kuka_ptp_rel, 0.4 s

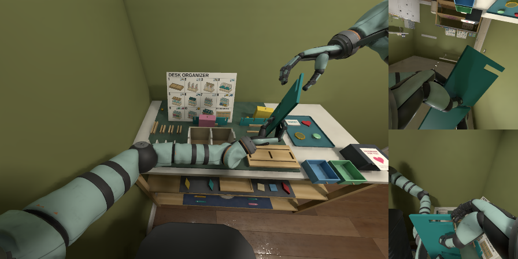R joints 82 73 -51 69 -75 117 120, 470 -269 1233, -51 36 -78, 49 87 8, 40, tips 12 12 104, 18 65 106, 3 66 105. L joints 70 3 -79 74 -84 -45 56, 456 -266 1107, 73 -38 57, 47 88 -2, 1, tips 13 -31 104, 19 -43 105, 4 -45 104. Torso joints 285. Base. Camera 120 0 1412, 68 3 -74, 4 -100 -1

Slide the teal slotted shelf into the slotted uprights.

R: PTP_REL {A1 2.12, A2 -1.08, A3 -1.25, A4 -3.48, A5 -1.55, A6 2.80, A7 -2.21}
L: GRIP(0.0)
L: SET_thumb({thumb_x 1.2, thumb_y 0.0, thumb_z -0.1})
